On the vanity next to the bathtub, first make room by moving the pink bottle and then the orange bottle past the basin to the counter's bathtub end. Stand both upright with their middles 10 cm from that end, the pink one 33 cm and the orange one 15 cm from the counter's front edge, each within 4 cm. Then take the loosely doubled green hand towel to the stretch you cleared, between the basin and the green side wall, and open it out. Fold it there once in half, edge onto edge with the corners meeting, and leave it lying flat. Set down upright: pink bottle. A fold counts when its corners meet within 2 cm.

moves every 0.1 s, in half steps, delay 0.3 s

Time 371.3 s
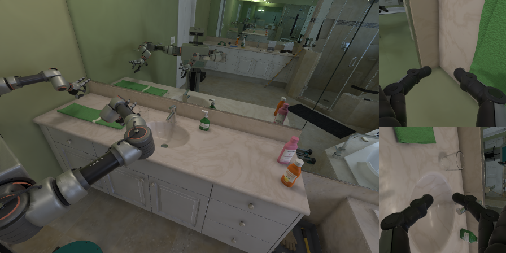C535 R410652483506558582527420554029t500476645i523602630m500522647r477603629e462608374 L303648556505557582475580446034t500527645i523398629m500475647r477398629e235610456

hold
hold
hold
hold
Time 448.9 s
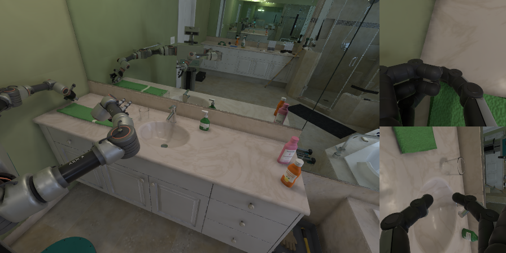C535 R401652485510558581530420553029t500476645i523602630m500522647r477603629e448608373 L254686596486570570592535483000t500500645i523489608m500489608r477489646e242628476

hold
hold
hold
hold
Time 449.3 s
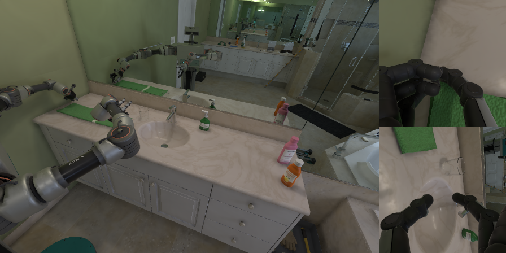C535 R401652485510558581530420553029t500476645i523602630m500522647r477603629e448608373 L254686596486570570592535483000t500500645i523489608m500489608r477489646e242628476

hold
hold
hold
hold
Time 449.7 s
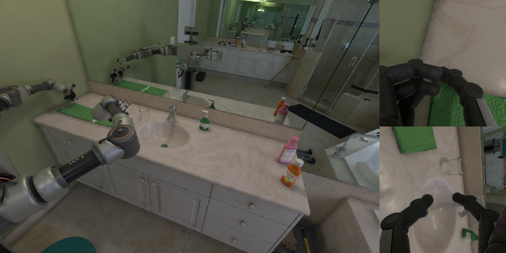C535 R401652485510558581530420553029t500476645i523602630m500522647r477603629e448608373 L254686596486570570592535483000t500500645i523489608m500489608r477489646e242628476

hold
hold
hold
hold
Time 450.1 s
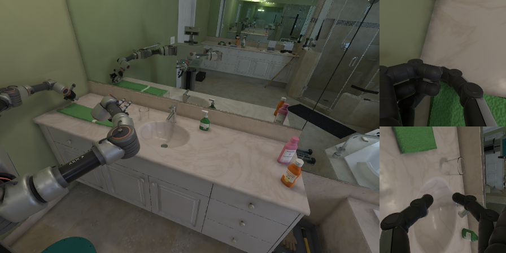C535 R401652485510558581530420553029t500476645i523602630m500522647r477603629e448608373 L254686596486570570592535483000t500500645i523489608m500489608r477489646e242628476

hold
hold
hold
hold
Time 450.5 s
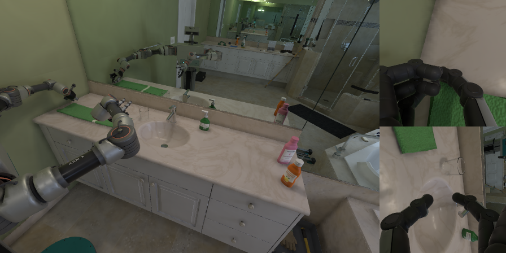C535 R401652485510558581530420553029t500476645i523602630m500522647r477603629e448608373 L254686596486570570592535483000t500500645i523489608m500489608r477489646e242628476

hold
hold
hold
L500506500
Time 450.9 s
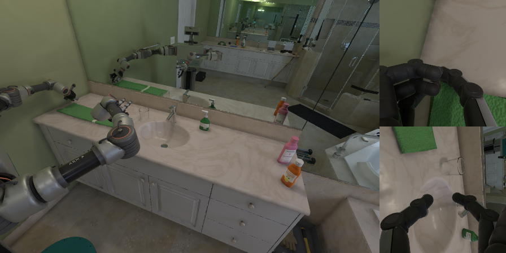C535 R401652485510558581530420553029t500476645i523602630m500522647r477603629e448608373 L254686596486570570592535483000t500500645i523489608m500489608r477489646e242628476

L500514500
L501522503501498503500
L501524503
L500520500
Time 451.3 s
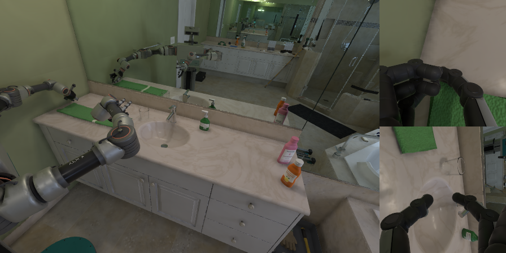C535 R401652485510558581530420553029t500476645i523602630m500522647r477603629e448608373 L254686596486570570592535483000t500500645i523489608m500489608r477489646e242628476

L500516500
L500510500
L497504501
L495502502
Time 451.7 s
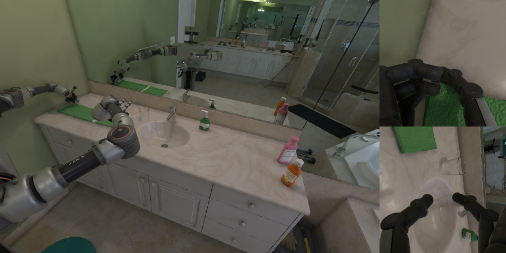C535 R401652485510558581530420553029t500476645i523602630m500522647r477603629e448608373 L254691596484569570592536484000t500500645i523489608m500489608r477489646e245630477

L492502503
L490500503
L490500503
L490500505
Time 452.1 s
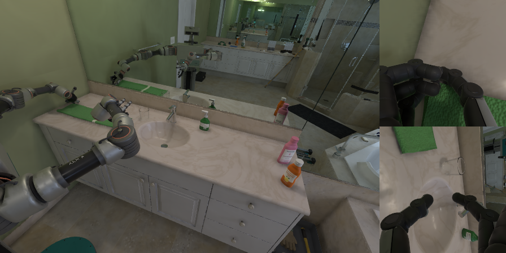C535 R401652485510558581530420553029t500476645i523602630m500522647r477603629e448608373 L253692596484569570592536484000t500500645i523489608m500489608r477489646e245631477

L492500503
hold
hold
hold
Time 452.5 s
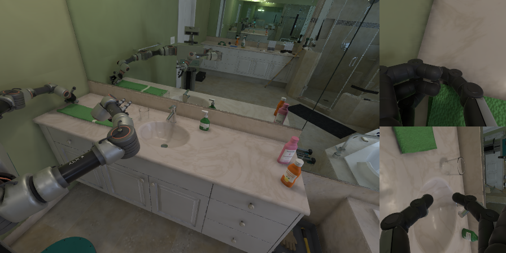C535 R401652485510558581530420553029t500476645i523602630m500522647r477603629e448608373 L251692597484569570592536484000t500500645i523489608m500489608r477489646e246632477

hold
hold
hold
hold
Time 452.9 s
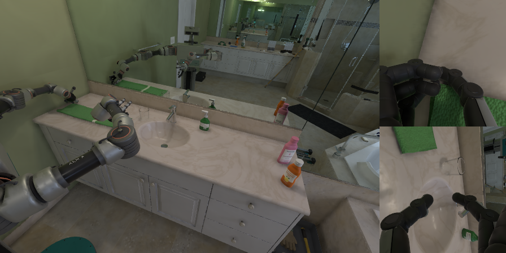C535 R401652485510558581530420553029t500476645i523602630m500522647r477603629e448608373 L251692597484569570592536484000t500500645i523489608m500489608r477489646e246632477

hold
hold
hold
hold
